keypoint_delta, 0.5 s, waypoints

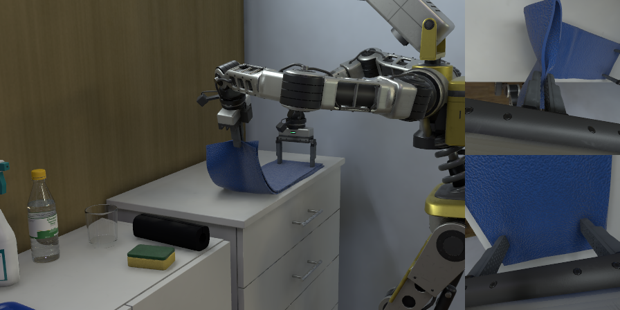R 209 462 1995, 0 100 0, -88 0 48, 110. L 11 308 1599, 10 90 43, 43 -42 80, 8. Camera 1331, 0 21 98, 100 2 0

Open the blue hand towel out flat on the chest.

R500502501506500499497501500 L475549455503498503499502496
